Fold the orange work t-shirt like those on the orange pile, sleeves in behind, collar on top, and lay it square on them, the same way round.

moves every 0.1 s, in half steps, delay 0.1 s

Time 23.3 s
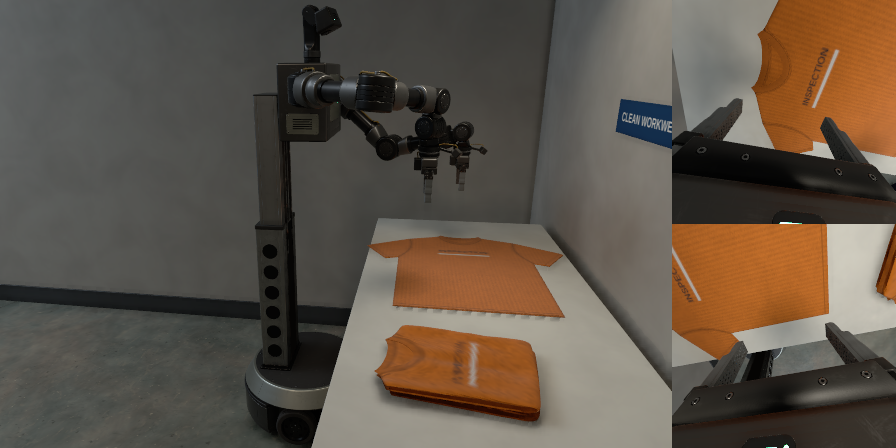C517 R572594623500600500482500402110e526513588 L627610724500600500482500402110e561575762

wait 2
L505502497501502496500
L512508492502504491500
L521514483502506484500
L527518476502508478500
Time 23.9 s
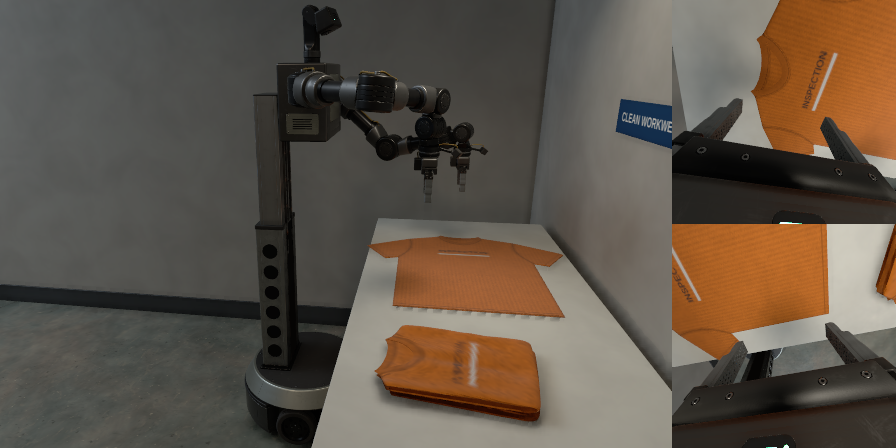C517 R572594623500600500482500402110e526513588 L628611723504600501481502402110e562575762

L533520465500512474500
L534524453496518469500
L532528436493522467500e495506503
L524534422488526467500e495508506
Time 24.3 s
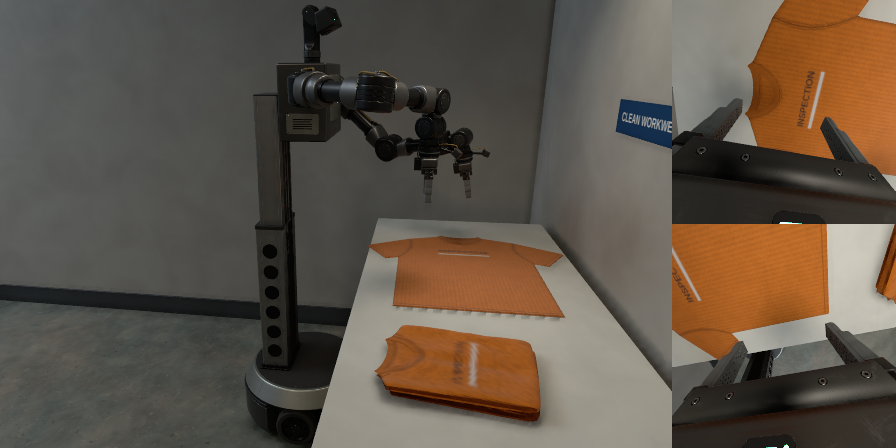C517 R572594623500600500482500402110e526513588 L635615715522598499472505404110e561575761

L512534405482532468500e498506506
L506518390477540464500e503504510
L505480384478552460500e518490519
L500446390484560456500e536476529
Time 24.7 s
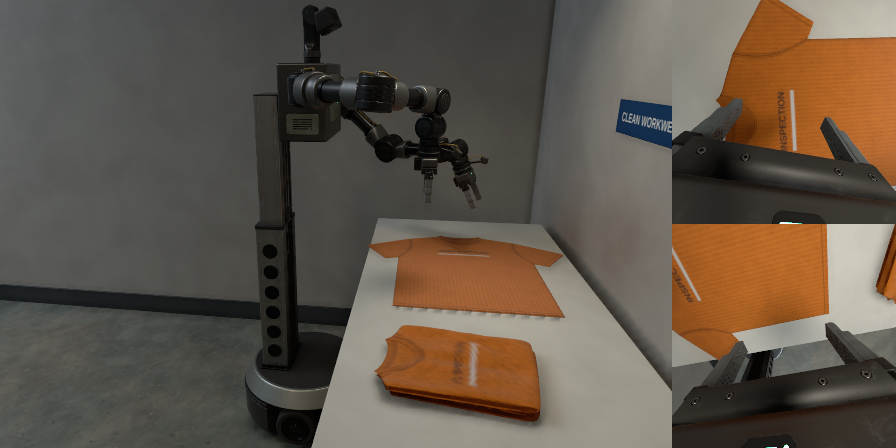C517 R572594623500600500482500402110e526513588 L637620696541589481452504412110e561576762

L481438401489568459500e545466536
L457456420499572466500e550460540
L437480448507570475500e550454543
L425506479515568484500e551450545
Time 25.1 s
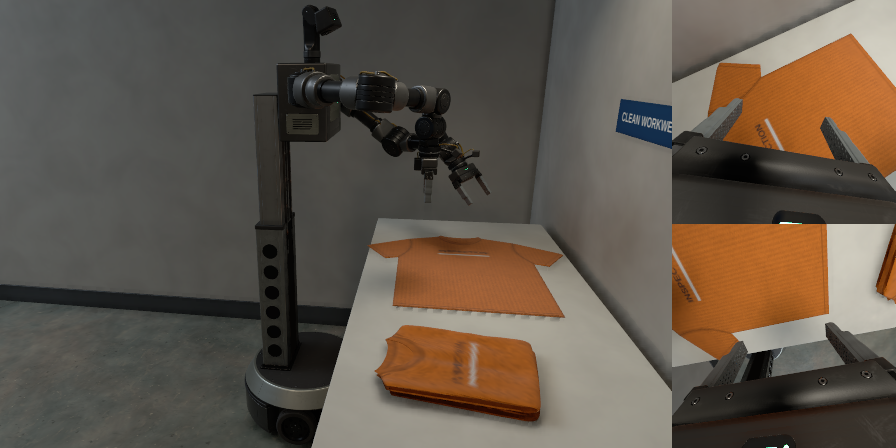C517 R572594623500600500482500402110e526513588 L632610678548576456421517441110e569570768

L419530512523564493500e550444547
L416554548530560501500e546446549
L420568582535552510500e541446548
L427576611539544515500e536448544
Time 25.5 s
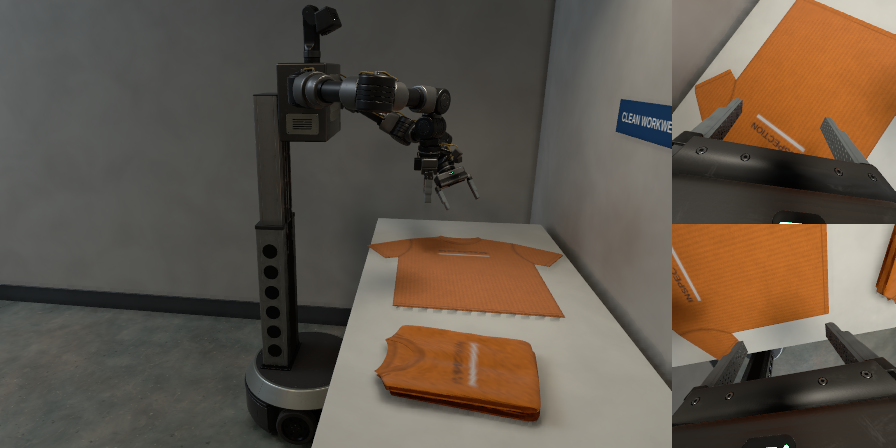C517 R572594623500600500482500402110e526513588 L616617682533581451406527482110e579560777

L436574633544534519500e532446543
L446568646545526520500e527450540
L455556650544520519500e523454536
L462544648541514519500e520458533
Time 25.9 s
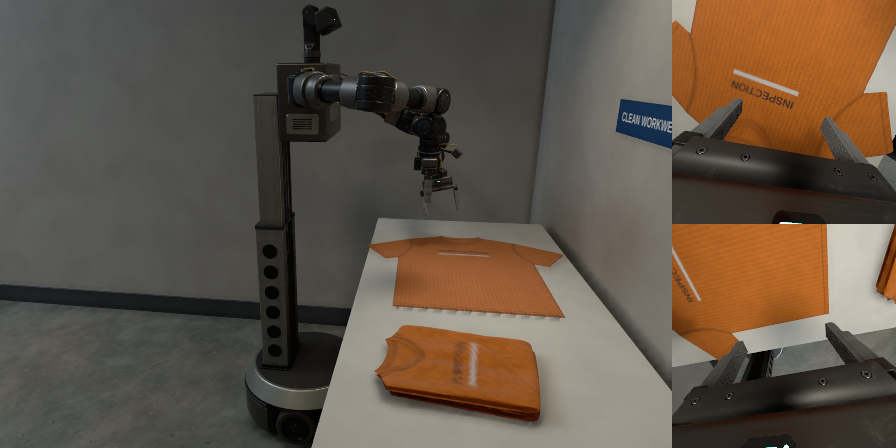C517 R572594623500600500482500402110e526513588 L605631708514595471402518510110e585550785

L469530636536508519500e516462525
L475522618532504515500e512470520
L483514596526502513500e509476515
L488506567518502509500e505484509
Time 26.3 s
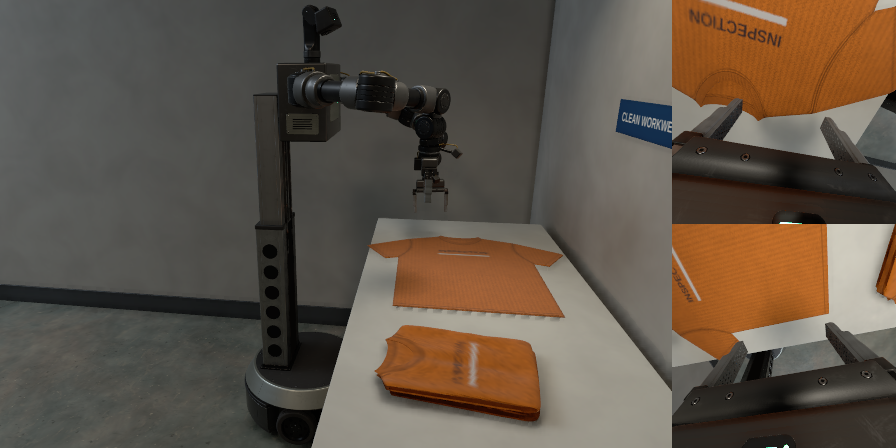C517 R572594623500600500482500402110e526513588 L600637733503600493402504517110e588543792

L493502538511500506500
hold
hold
hold
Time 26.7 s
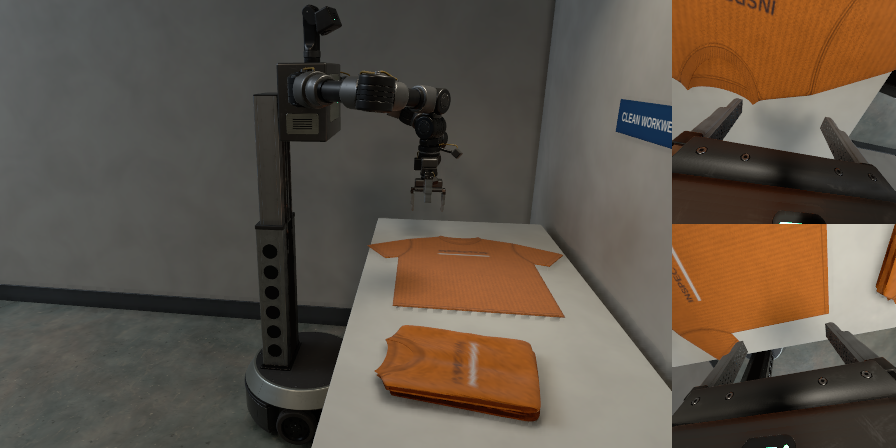C517 R572594623500600500482500402110e526513588 L599638740500600500402500517110e589541793

R498502499500496500500
R499506494500492500500e497492500
R499514489500486500500e497488495
R498520483500478500495e495486496
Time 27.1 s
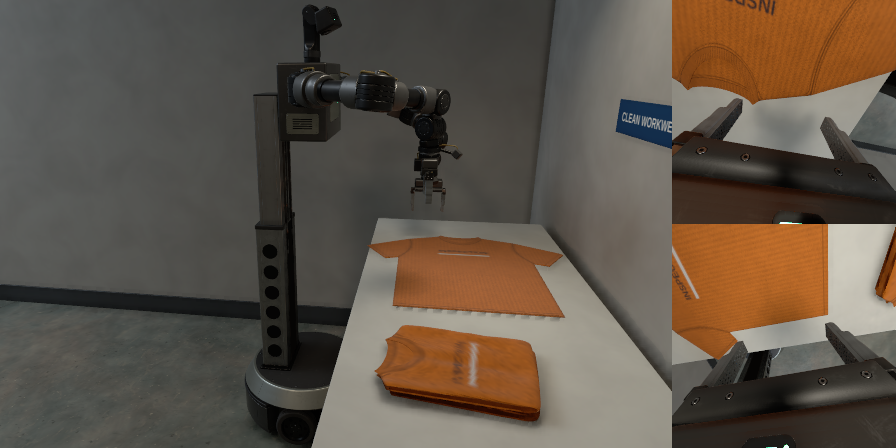C517 R572595622500600500486500401110e526513588 L599638740500600500402500517110e589541793

R497528478500472500500e494486495
R498530473500468500493e492492494
R500532472500466500500e492502494
R498532473500464500500e492508494
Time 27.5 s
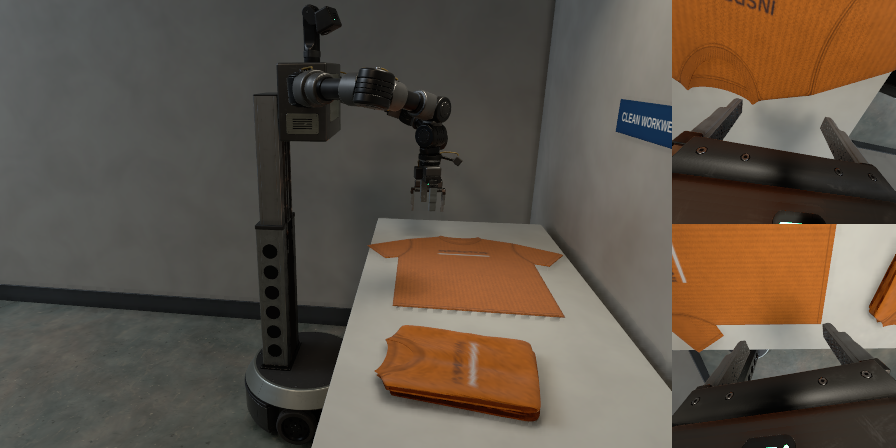C517 R571601618500600500505500400103e525510587 L599638740500600500402500517110e589541793

R498534473500464500500
R497534472500466500495
R497534472500466497500
R497534472498466499500
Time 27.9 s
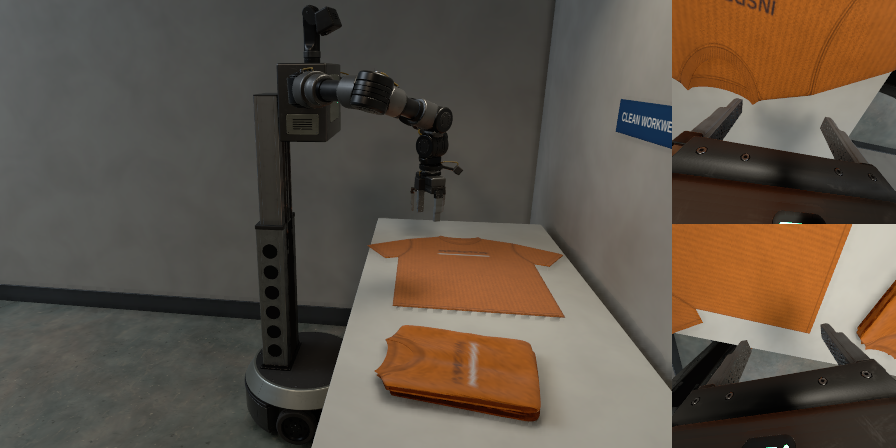C517 R571607612499600500529500404098e523513586 L599638740500600500402500517110e589541793

R498534473500464500500
R498534473500464500496
R500534472500464500500
R497534472500466500500
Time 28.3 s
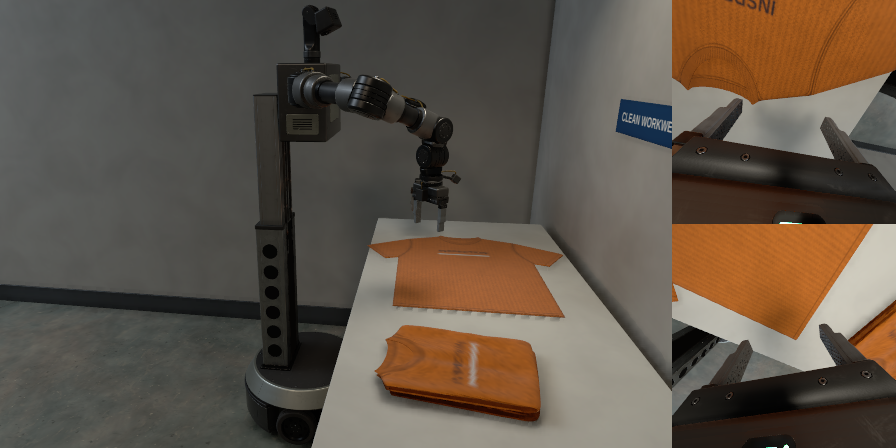C517 R571614607500600500552500414094e522516586 L599638740500600500402500517110e589541793

R498532473500466500500
R498532473501464498495
R497534472498464499500e502508501
R497534472498466499500
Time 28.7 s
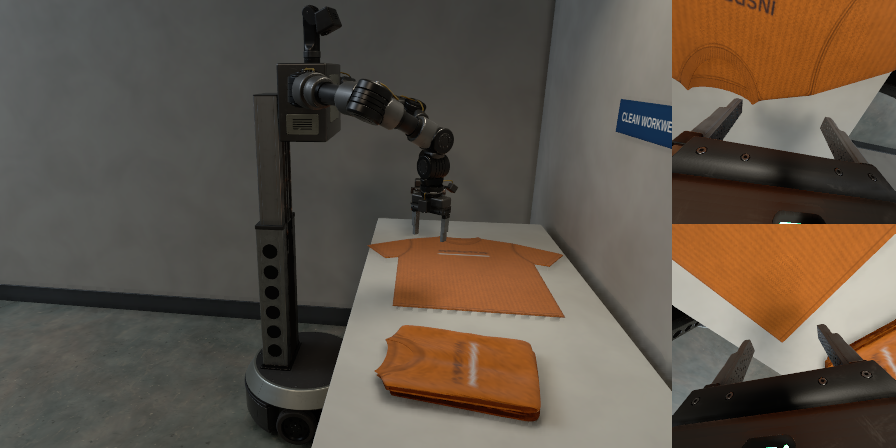C517 R570621601500600501571501430089e521519585 L599638740500600500402500517110e589541793

R501532473498466499500
R500534472500466500495
R498534473500464500500
R498534473500464500500
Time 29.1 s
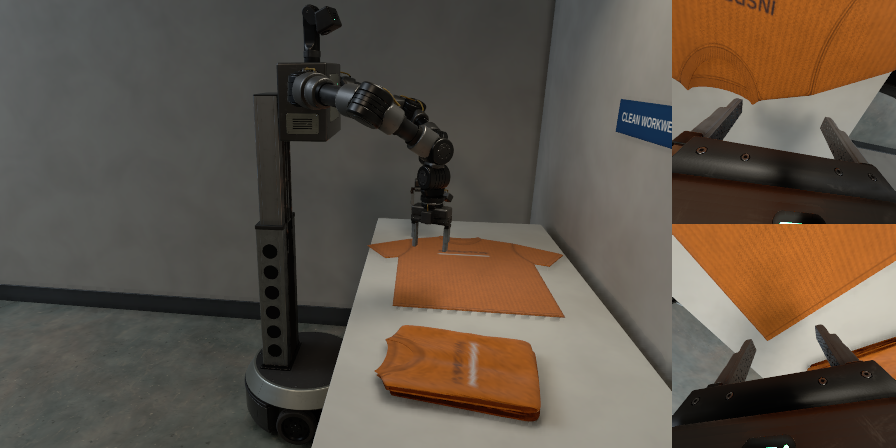C517 R570628596500600500585500448084e522521586 L599638740500600500402500517110e589541793

R498532473500464500500
R496532473500466500497
R499528476501470498507
R499524479500474500500
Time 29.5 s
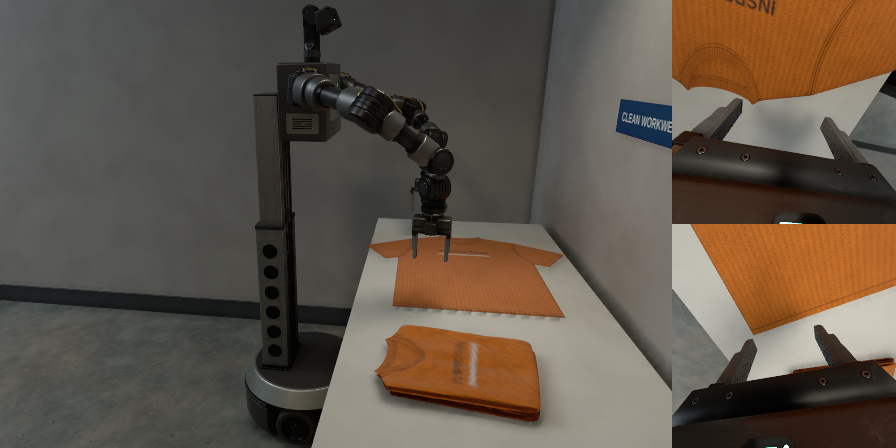C517 R569634591499600500596501470081e523524587 L599638740500600500402500517110e589541793

R498518486498482499500
R500512490498488499500
hold
R498500499500498500503
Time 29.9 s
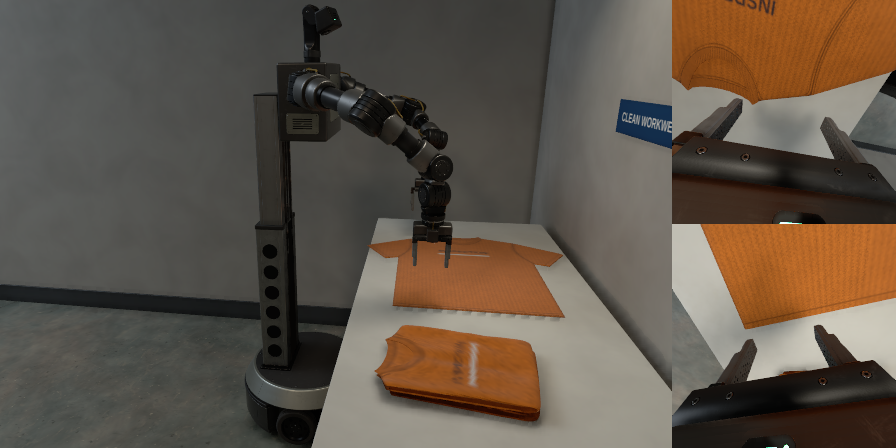C517 R569638588500600500598500482081e524526588 L599638740500600500402500517110e589541793

R499500502
R500500500500500500496
hold
hold
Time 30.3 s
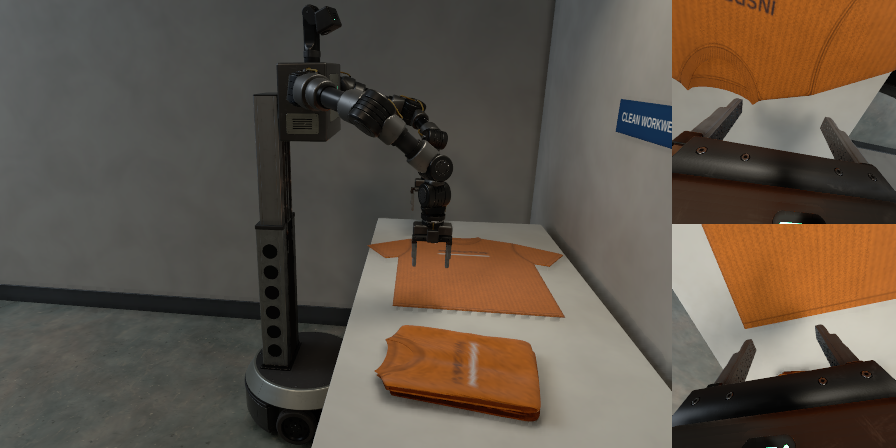C517 R569638588500600500598500482082e524526588 L599638740500600500402500517110e589541793

hold
hold
hold
R500506500500500500496 L500506500500500500490
R500514500500500500492 L500516500500500500480
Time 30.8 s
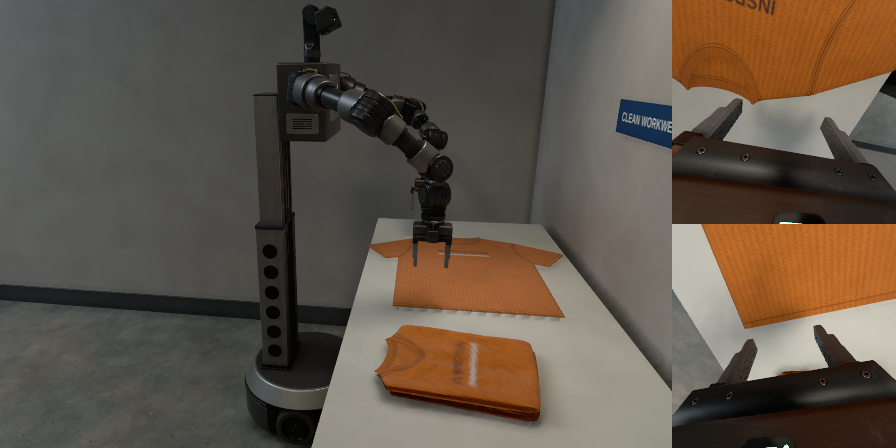C517 R569638588500600500598500482076e524526588 L599638740500600500402500517110e589541793

R499526502 L500528500
R499536502500500500496 L500536500500500500478
R498540499 L499540502
R498540499500500500496 L500540500500500500490
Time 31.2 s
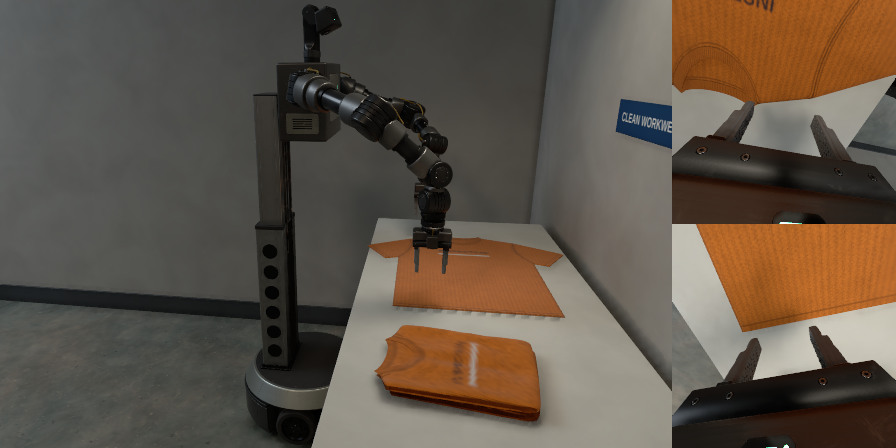C517 R569644588500600500598500482068e525529589 L599644740500600500402500517080e588544792

R500540500 L500538500
R498540499500500500496 L500540500500500500490
R498540499 L500540500
R499540502 L499542502
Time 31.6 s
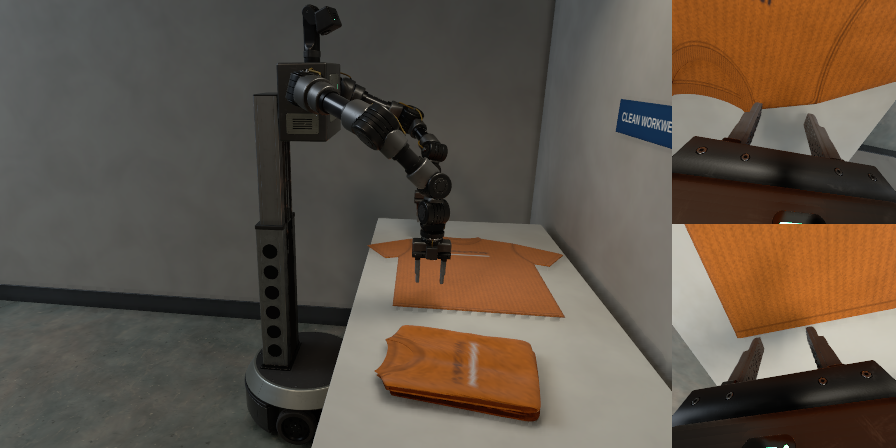C517 R569652587499600500598501482060e527535592 L599651740499600500402499517060e586549790

R500538500 L500538500
R499538502 L500538500
R498536499 L501536498
R500536500 L500536500
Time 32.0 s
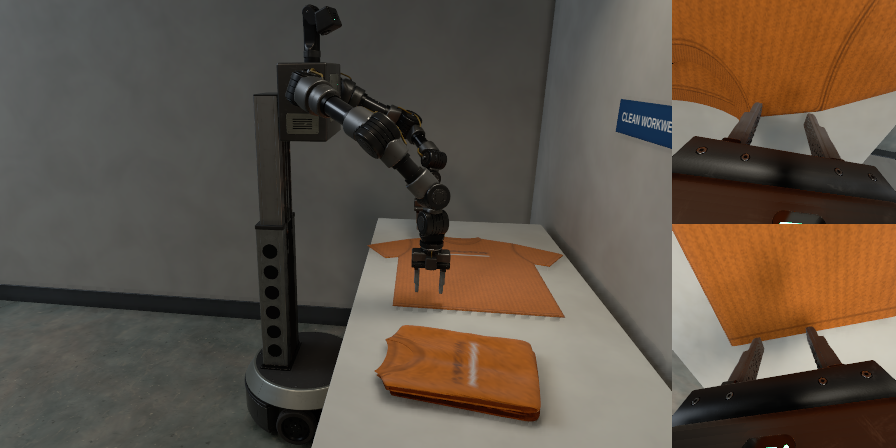C517 R569659587499600500598501482060e529542595 L599659740499600500402499517060e583554787

R498534499 L500534500
R500530500 L500530500
R499526502 L500526500
R500522500 L499524502
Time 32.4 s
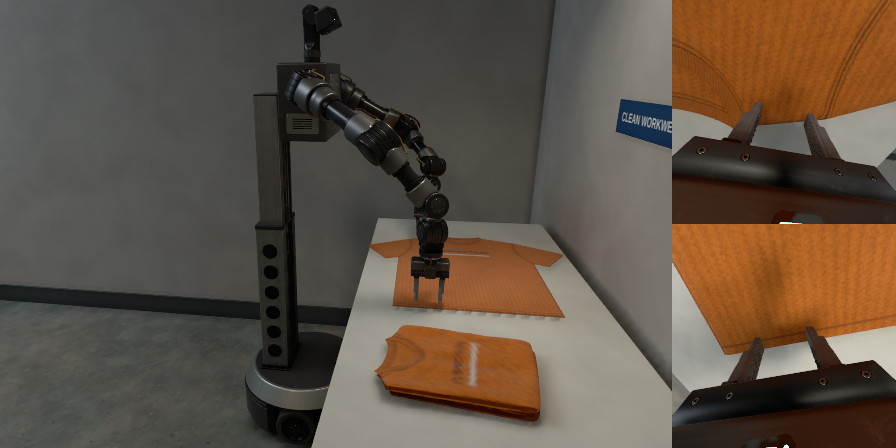C517 R569666587499600500598501482060e530548599 L599666740499600500402499517060e581558784

R500520500 L500520500
R500516500 L498516499
R498512499 L500510500
L499506502
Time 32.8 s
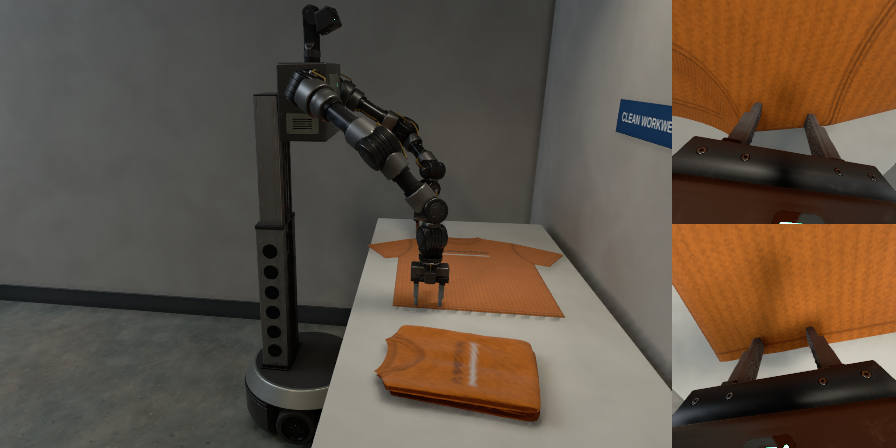C517 R569670587500600500598500482060e531552602 L599670740499600500402499517060e579561782

R498506499
L500504500
L500504500500500500500
R498506499500500500500
hold
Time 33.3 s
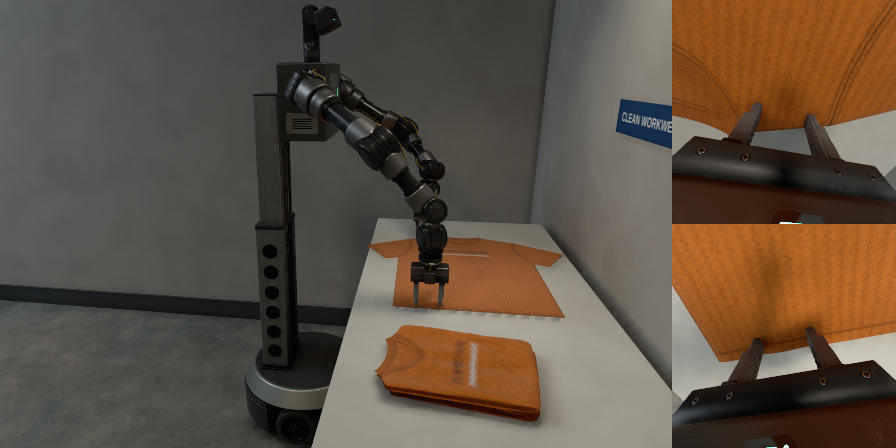C517 R569670587500600500598500482060e531552602 L599670740500600500402500517060e579561782

hold
R500506500500500500495 L500504500502500501495
hold
hold
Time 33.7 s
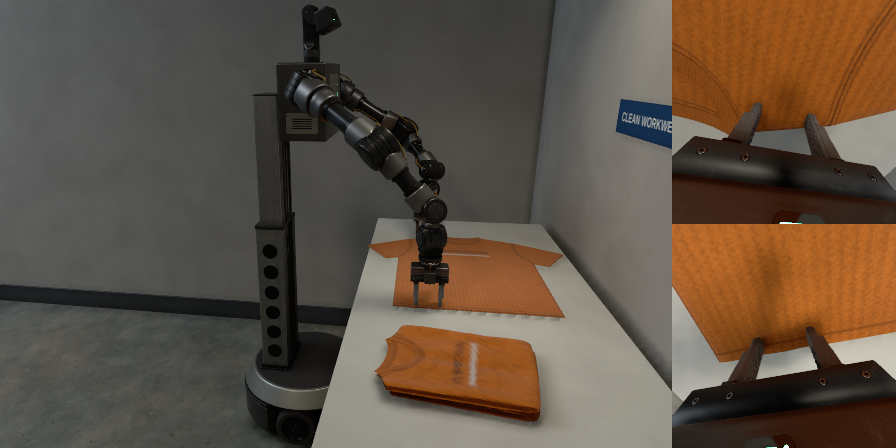C517 R569670587500600500598500482060e530552602 L599670740500600500402500517060e579561782

hold
hold
hold
R498506499500500500495 L499504502500500500495
hold
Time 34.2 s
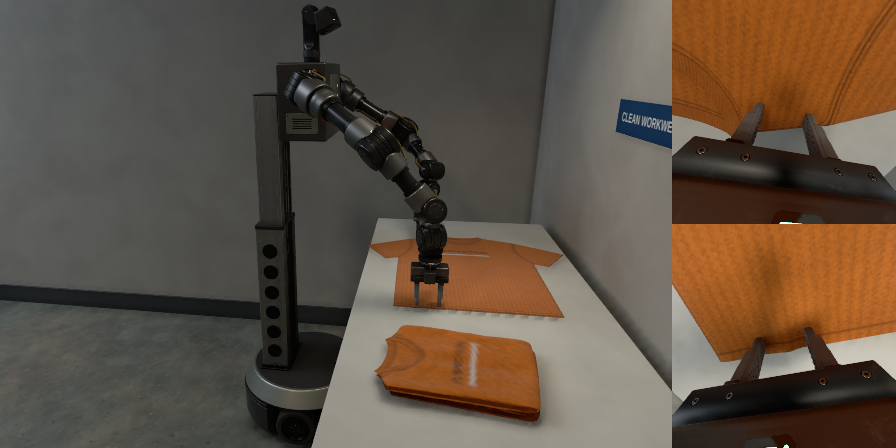C517 R569670587500600500598500482056e530552602 L599670740500600500402500518055e579561782

hold
hold
R498506499499500502495 L500504500502500501496
hold
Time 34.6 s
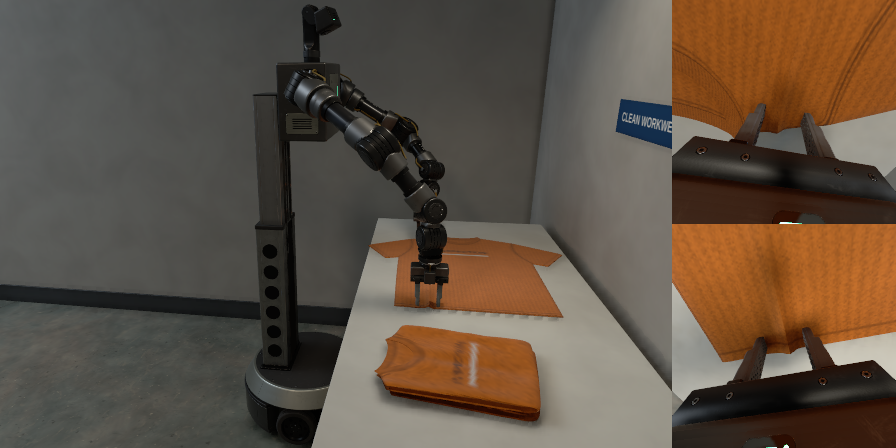C517 R569670587500600500598500482046e530552602 L599670740500600500402500518047e579561782

hold
hold
R500506500500500500495 L499504502500500500495
hold
